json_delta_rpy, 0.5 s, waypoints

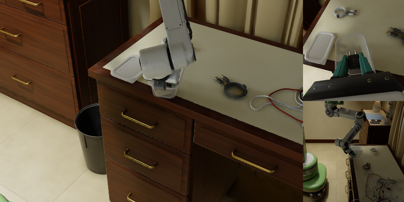R 556 -354 37, 65 24 -72, 34 -94 0, 35. Camera -319 -884 760, 65 44 -62, 55 -83 -1

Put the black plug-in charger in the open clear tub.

{"arm": {"position": {"x": -0.4, "y": -0.5, "z": -6.1}, "rotation": {"roll": 0.0, "pitch": -0.1, "yaw": 0.0}, "grip": 0.53}}
